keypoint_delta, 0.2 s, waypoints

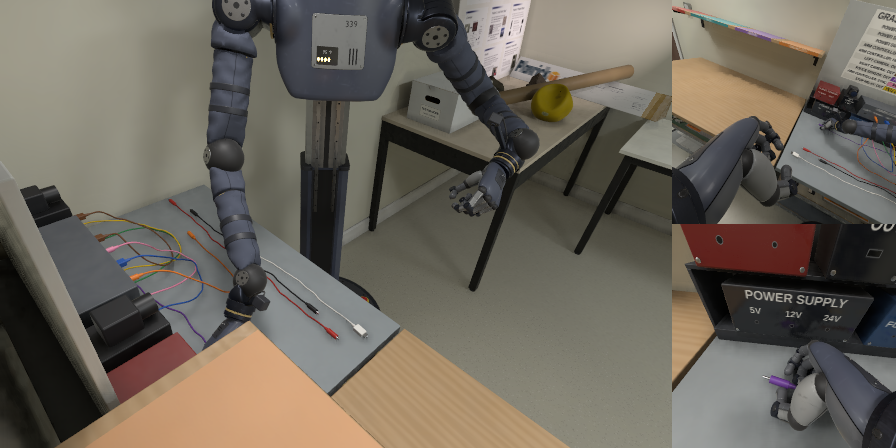R -172 788 484, 29 85 -44, -83 0 -56, 10, tips 18 29 106, 17 65 107, 7 43 74, -10 40 66, -21 39 60. L 291 492 773, -76 65 5, 8 1 100, 13, tips 17 -27 107, 17 -67 108, 6 -44 74, -10 -40 66, -21 -39 60. Base. Camera 786, 4 59 81, 100 -6 0

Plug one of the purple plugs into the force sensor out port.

R500501500504501502496501497t500499500i500500500m500500500r500500500l501501499 L500500500500500505500500496t500500500i500500500m500500500r500500500l500500500 B500500500
